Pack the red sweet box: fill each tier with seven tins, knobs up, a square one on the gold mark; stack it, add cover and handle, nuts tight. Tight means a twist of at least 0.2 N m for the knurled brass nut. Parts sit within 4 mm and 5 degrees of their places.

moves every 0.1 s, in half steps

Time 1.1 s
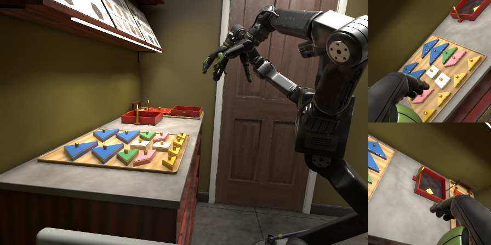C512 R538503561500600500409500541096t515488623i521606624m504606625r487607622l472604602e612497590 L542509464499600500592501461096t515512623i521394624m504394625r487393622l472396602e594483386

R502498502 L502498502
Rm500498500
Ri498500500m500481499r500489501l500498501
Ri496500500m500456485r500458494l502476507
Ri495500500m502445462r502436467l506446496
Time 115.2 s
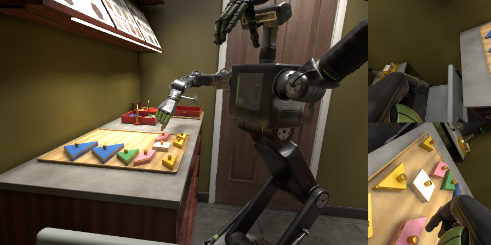C512 R476571518466594505485499401014t515527624i515567626m506544574r490540566l479539559e517516611 L530484405500600499592501538096t515512623i521394624m504394625r487393622l472396602e622459388

R500518500
R500520500e495496497
R500518500
R500516500
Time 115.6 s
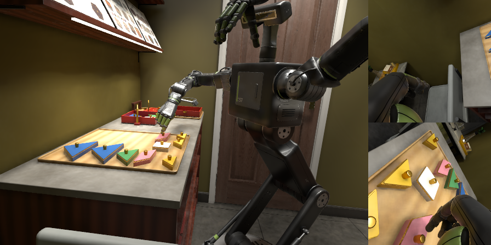C512 R476574518466594505485499401014t515527624i515567626m506544574r490540566l479539559e517515611 L530484405500600499592501538096t515512623i521394624m504394625r487393622l472396602e622458387

R500514500
R500508500
hold
hold
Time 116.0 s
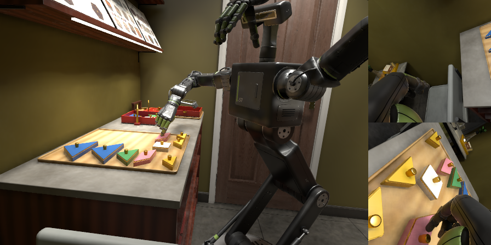C512 R476577518466594504485499401014t515527624i515567626m506544574r490540566l479539559e516516611 L530484405500600499592501538096t515512623i521394624m504394625r487393622l472396602e622458387

hold
Rt500505500i500495500
R500500500
Rt500505500i500494500
Rt500504500i500494500
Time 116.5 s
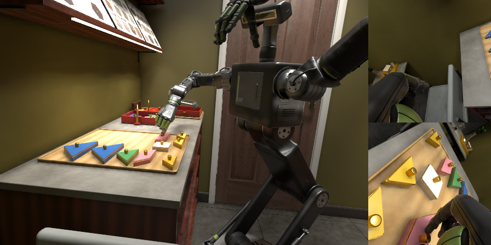C512 R476578518466594504485499401007t515531624i516563626m506544574r490540566l479539559e516516611 L530484405500600499592501538096t515512623i521394624m504394625r487393622l472396602e622458387

Rt500504500i500494500
Rt500504500i501494500
Rt500501500i500497499
Rt500506498i501493497m500500499r500500499
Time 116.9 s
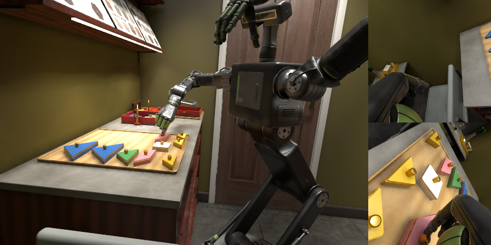C512 R476577518466594504485499401003t515533625i516559626m506544574r490540566l479539559e516516611 L530484405500600499592501538096t515512623i521394624m504394625r487393622l472396602e622458387

Rt501511496i502489495m501500497r500500497l500500498
Rt501514495i502487495
Rm500500497r500500497l501500497
Rm500500497r500500497
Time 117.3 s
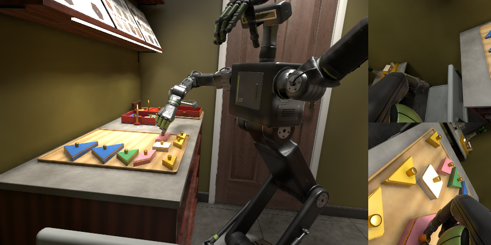C512 R476578518466594505485499401001t515534624i516558625m506544571r490540563l479539557e516516611 L530484405500600499592501538096t515512623i521394624m504394625r487393622l472396602e622458387

Rm500500497l501501497
Rm500500497r500500497
hold
Rm500500497r500500497l500500498
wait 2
R502484500t502512496m500500497r499501498l500501499
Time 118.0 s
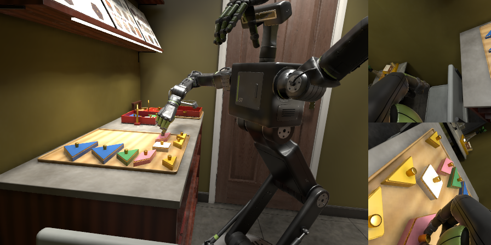C512 R476578518466594504485499401001t515534624i516558625m507544566r491540558l479540553e516516611 L530484405500600499592501538096t515512623i521394624m504394625r487393622l472396602e622458387

R500470500502500502500
R498454502
R497442507500504500500t501512496m500501499r500501499l500501499
R491434526500510500500
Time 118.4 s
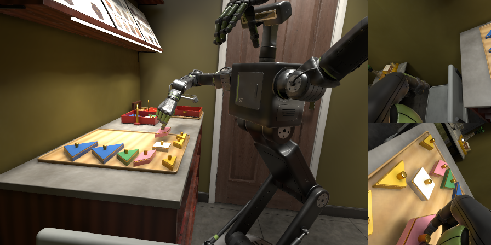C512 R476569519466594505484500401002t516534624i516558625m507544563r490541557l479541552e518514612 L530484405500600499592500538096t515512623i521394624m504394625r487393622l472396602e622458387

R484432548500518500500
R479434561500524500500r500501499
R476434569500526500500e551494521
R473434572500526500500e548500520
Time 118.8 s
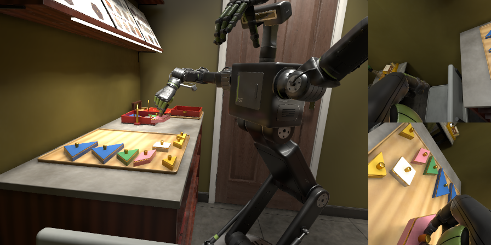C512 R471555532467594511468500405002t515534624i516558625m507545563r490542556l479542551e528511617 L530484405500600499592501538096t515512623i521394624m504394625r487393622l472396602e622459388

R473436574500528500500e541500515
R469438575500528500500e535498512
R469448577500530500500e528500509
R466466581500532500500
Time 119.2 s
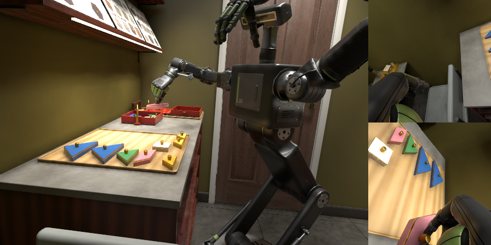C512 R466543546469594516452499412002t515534624i516558625m507545563r490542556l479542551e536511619 L530484405500600499592501538096t515512623i521394624m504394625r487393622l472396602e622459388

R463482588502534500500
R464494590502534500500
R466498590500534500500
R466498590500534500500
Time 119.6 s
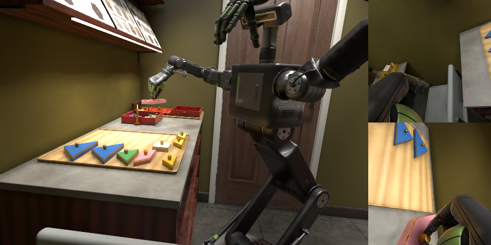C512 R459540566475594523432499427002t515534624i516558625m507545563r490542556l479542551e543510621 L530484405500600499592501538096t515512623i521394624m504394625r487393622l472396602e622459388

R465496588502534500500
R465496588502534502500e507504503
R466496590500534502500e502506502
R466496592500534502500
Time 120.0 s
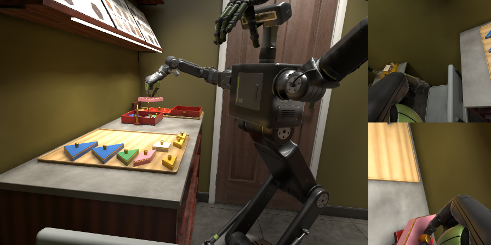C512 R451540586481594529415499447002t515535624i516558625m507545563r490542556l479542551e544511621 L530484405500600499592501538096t515512623i521394624m504394625r487393622l472396602e622459388

R466498592502534500500
R464498590502534500500
R464496590502534500500
R464496590500534500500
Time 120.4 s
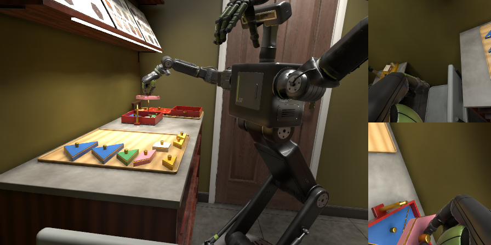C512 R443540609491594533404500473002t515535624i516558625m507545563r490542556l479542551e541510620 L530484405500600499592501538096t515512623i521394624m504394625r487393622l472396602e622458387

R463498588500534502500
R465510586502534502500
R468528581502532502500
R470550571502526502500
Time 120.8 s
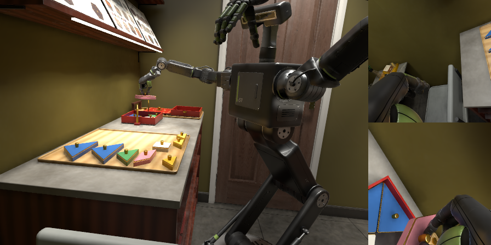C512 R436543628499594534400500498002t515535624i516558625m507545563r490542556l479542551e535510619 L530484405500600499592501538096t515512623i521394624m504394625r487393622l472396602e622458387

R475566562502522502500
R479568551502520502500
R483562540502516502500
R489550527500512500500
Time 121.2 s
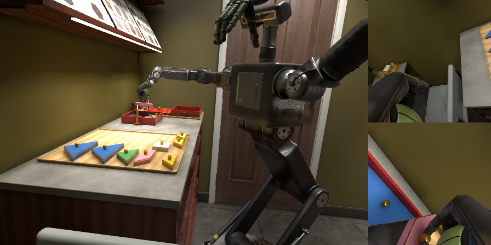C512 R431557640504594534401499513002t515535624i516558625m507545563r490542556l479542551e529511617 L530484405500600499592501538096t515512623i521394624m504394625r487393622l472396602e622459387

R493538516500508500500
R496524509
R498512502
R500504500
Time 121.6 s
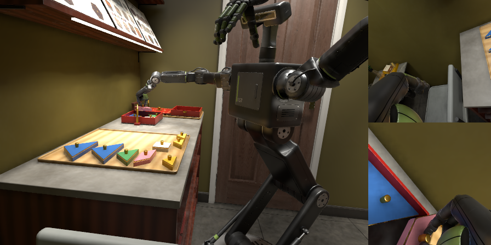C512 R430564643505594534401500517002t515535624i516558625m507545563r490542556l479542551e527511616 L530484405500600499592501538096t515512623i521394624m504394625r487393622l472396602e622459387

hold
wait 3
R502496498
R501494496
hold
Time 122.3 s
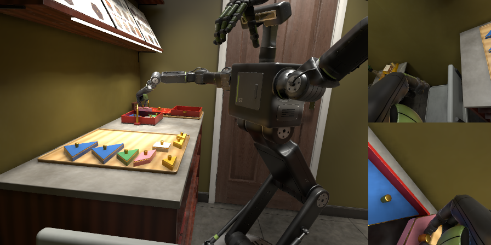C512 R430564643505594534401499516002t515535624i516558625m507545563r490542556l479542551e527511616 L530484405500600499592501538096t515512623i521394624m504394625r487393622l472396602e622459387

hold
hold
R502500498500500502500
R504504497498500502500
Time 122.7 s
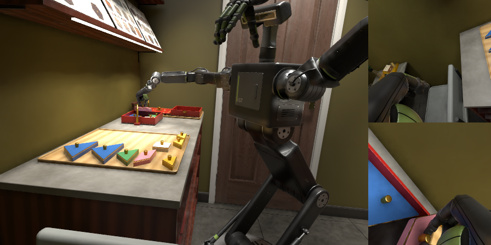C512 R430564643504594534401499516002t515535624i516558625m507545563r490542556l479542551e527511616 L530484405500600499592501538096t515512623i521394624m504394625r487393622l472396602e622459387

R504506497498498502500
R504508497498498502500
R502508498
R502508498
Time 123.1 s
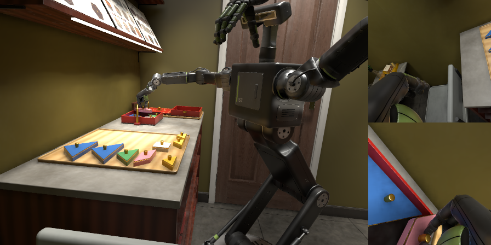C512 R430566643503594533401498516002t515535624i516558625m507545563r490542556l479542551e528511617 L530484405500600499592501538096t515512623i521394624m504394625r487393622l472396602e622459387

R502508498500500502500
R502508498
R502508498
R500510498
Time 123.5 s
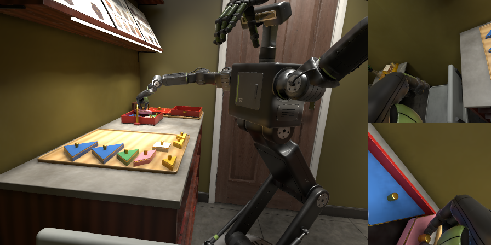C512 R430569643502594533401497516002t515535624i516558625m507545563r490542556l479542551e528511617 L530484405500600499592501538096t515512623i521394624m504394625r487393622l472396602e622459387

R500510498
R502508498
R502508498
R502508498
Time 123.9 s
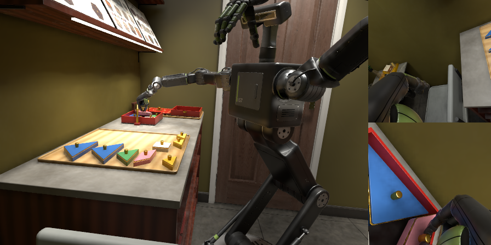C512 R430572643502594533401497516002t515535624i516558625m507545563r490542556l479542551e528511616 L530484405500600499592501538096t515512623i521394624m504394625r487393622l472396602e622459387

R500508498
R500508498
R500508498
R500508500
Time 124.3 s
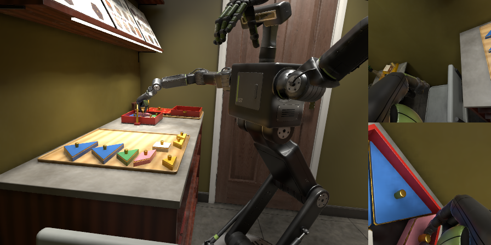C512 R430574643502594533401497516002t515535624i516558625m507545563r490542556l479542551e527512616 L530484405500600499592501538096t515512623i521394624m504394625r487393622l472396602e622459387

R500506500
R502504500
R502502498
R502500500
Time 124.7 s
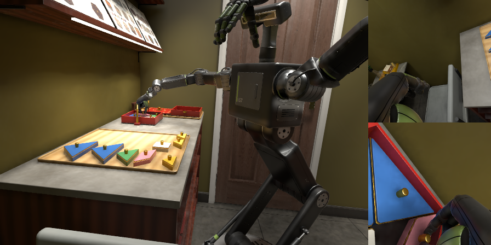C512 R430576643502594533401497516002t515535624i516558625m507545563r490542556l479542551e527512616 L530484405500600499592501538096t515512623i521394624m504394625r487393622l472396602e622459387

R500500498
R502500498
R502500498
R502500500
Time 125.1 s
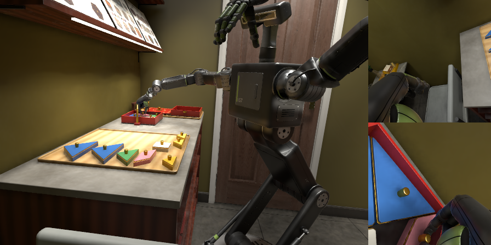C512 R430576643502594533401497516002t515535624i516558625m507545563r490542556l479542551e527512616 L530484405500600499592501538096t515512623i521394624m504394625r487393622l472396602e622459387

hold
R500500498
hold
hold
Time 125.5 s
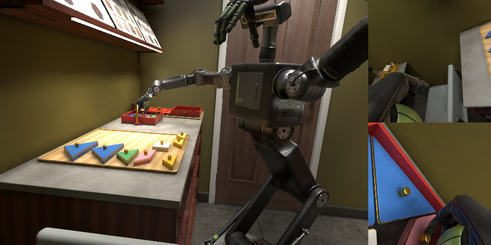C512 R430577643502594533401497516002t515535624i516558625m507545563r490542556l479542551e526512616 L530484405500600499592501538096t515512623i521394624m504394625r487393622l472396602e622459387

hold
R502498498t500507498i501493498
Rt500501500i500499500
Rt500498500i500502500
Rt500497500i500502500
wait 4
